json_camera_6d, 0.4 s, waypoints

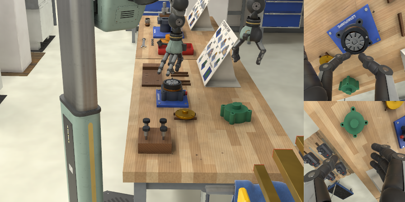R 413 -181 1752, -5 92 39, -90 -22 38, 75, tips 0 -47 145, 23 45 146, 0 45 147, -23 45 147. L 109 -149 1913, -1 91 41, 56 -33 76, 16, tips 0 18 145, 23 -102 129, 0 -16 147, -23 -102 129. Base. Camera 806, 1 -91 -41
{"right": {"position": [0.413, -0.181, 1.752], "rotation": [-0.435, 0.334, -0.836, -0.899, -0.215, 0.381], "gripper": 0.075, "thumb": [0.000, -0.047, 0.145], "index": [0.023, 0.045, 0.146], "middle": [0.000, 0.045, 0.147], "ring": [-0.023, 0.045, 0.147]}, "left": {"position": [0.109, -0.149, 1.913], "rotation": [-0.827, -0.238, 0.510, 0.562, -0.334, 0.757], "gripper": 0.016, "thumb": [0.000, 0.018, 0.145], "index": [0.023, -0.102, 0.129], "middle": [0.000, -0.016, 0.147], "ring": [-0.023, -0.102, 0.129]}, "base": [0.000, 0.000, 0.000]}

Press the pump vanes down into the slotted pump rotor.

{"right": {"position": [0.413, -0.181, 1.752], "rotation": [-0.434, 0.334, -0.837, -0.899, -0.215, 0.381], "gripper": 0.074, "thumb": [0.000, -0.047, 0.145], "index": [0.023, 0.046, 0.146], "middle": [0.000, 0.046, 0.147], "ring": [-0.023, 0.046, 0.147]}, "left": {"position": [0.107, -0.143, 1.946], "rotation": [-0.827, -0.242, 0.508, 0.557, -0.221, 0.801], "gripper": 0.034, "thumb": [0.000, 0.028, 0.145], "index": [0.023, -0.103, 0.129], "middle": [0.000, -0.027, 0.147], "ring": [-0.023, -0.102, 0.129]}, "base": [0.000, 0.000, 0.000]}
